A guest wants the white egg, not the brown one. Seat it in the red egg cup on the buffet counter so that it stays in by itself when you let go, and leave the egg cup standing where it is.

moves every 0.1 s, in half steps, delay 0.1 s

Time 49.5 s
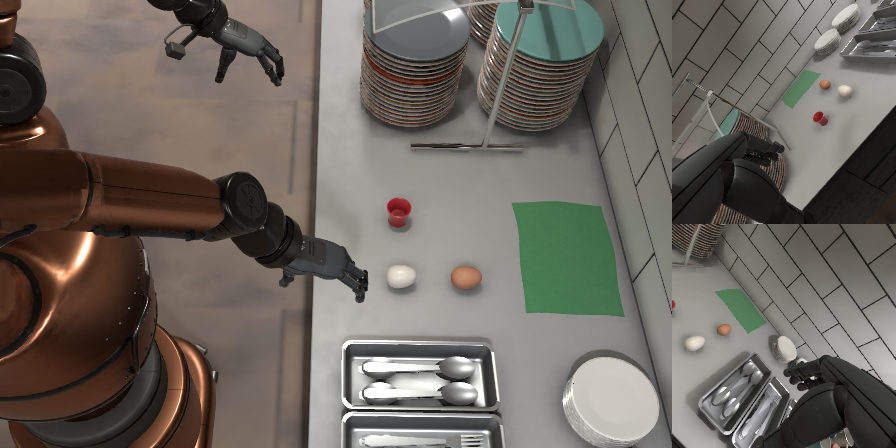C556 R497711366500600500600500499080t513490603i518589604m503590605r489590602e419618333 L466718469501600500400501501081t513510603i518411604m503411605r489410602e392613468

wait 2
Li501500500r500509501
Lm501500500r500536496
Li502500500m502500500r502554473
Lr502544457
Lr502521462
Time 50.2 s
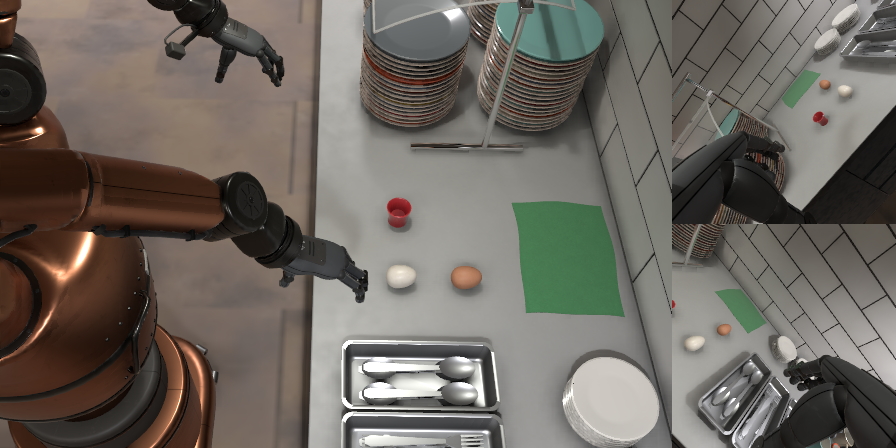C556 R497711366500600500600500499080t513490603i518589604m503590605r489590602e419618333 L466718468501600500400501501081t513510603i519411604m504411605r489446597e392613468

hold
hold
L502500498t500499500i500501500m500501500r500499495
L509506489502508498500t500495501i500508501m500505500
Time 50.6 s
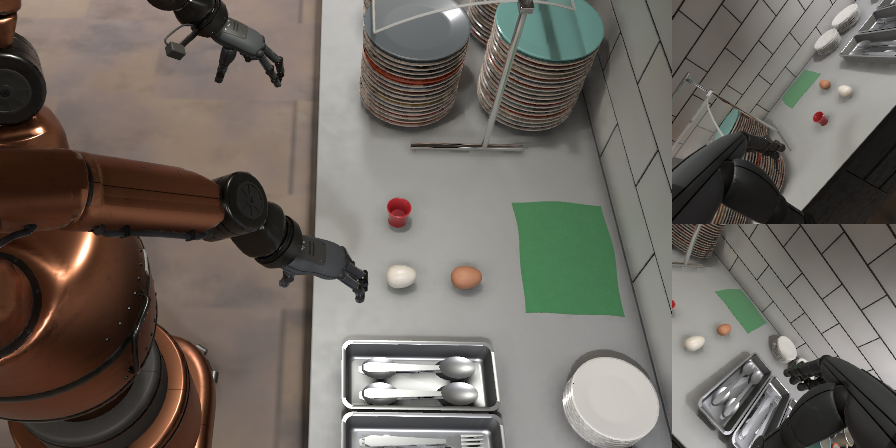C556 R497711366500600500600500499080t513490603i518589604m503590605r489590602e419618333 L466718468501600500400501501081t513511603i520411604m505411605r491467559e392613468

L519514476506516495500t500495501
L532520464507522493500t500493501m500505500
L539524455507528491500t500497501i500501500m500501500
L543530451509532489500t500490501i500504500m500504500
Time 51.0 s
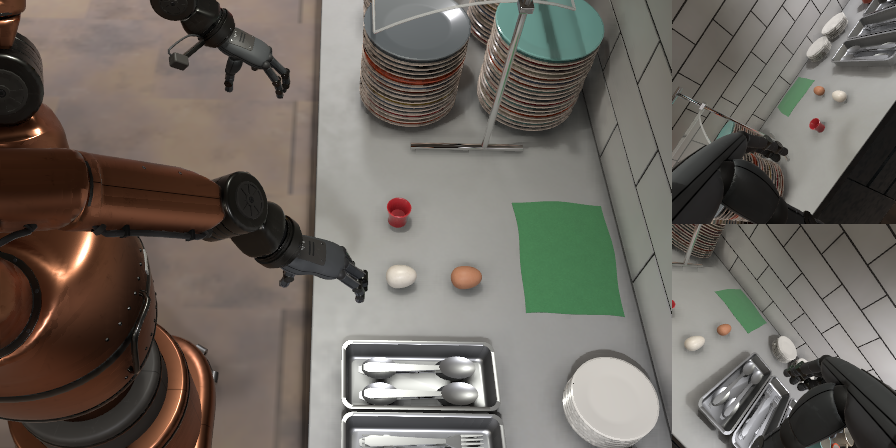C556 R497711366500600500600500499080t513490603i518589604m503590605r489590602e419618333 L470721464504600503401504512075t513505604i520419605m505415605r491466555e398615469

L544532447511534489500t500499500i501500500m500503500
L546532444511534489500t500492501i500504501m500505500r500500499
L548534446509534489500t500503499i500498500m500501500r501500500
L546536446509534489500
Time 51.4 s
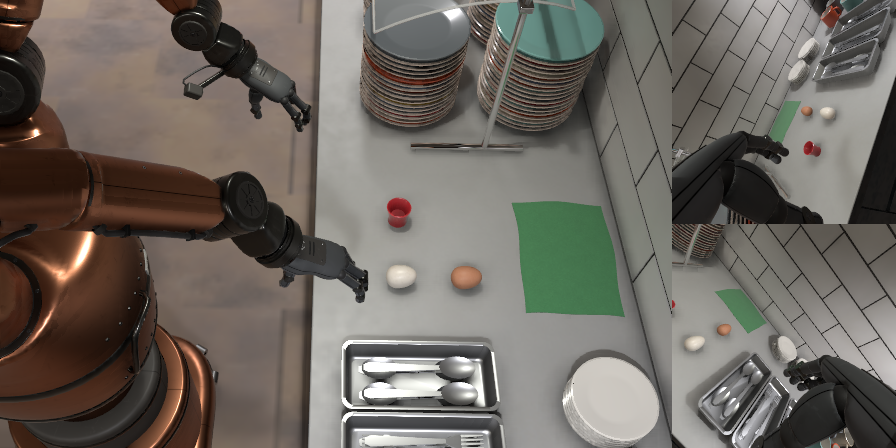C556 R497711366500600500600500499080t513490603i518589604m503590605r489590602e419618333 L481727453513599509407509537067t513499605i520421606m505419605r491466555e413620469

L546534446509534489500r500500501
L546534448511534489500
L545536451511534489500
L544538449509536489500
